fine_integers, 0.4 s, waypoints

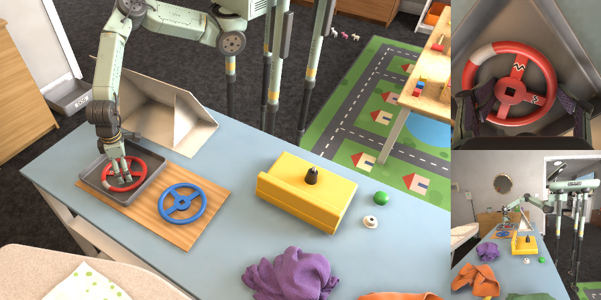R 777 101 21, 0 0 -100, -39 -92 0, 101. Base. Camera 956 884 890, -42 -53 -74, -77 64 -2
77726,10079,2084,-30764,6310,-11,10058,0,0,0

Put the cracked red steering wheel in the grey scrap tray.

77716,10066,2079,-30755,6306,-14,11317,8,6,0
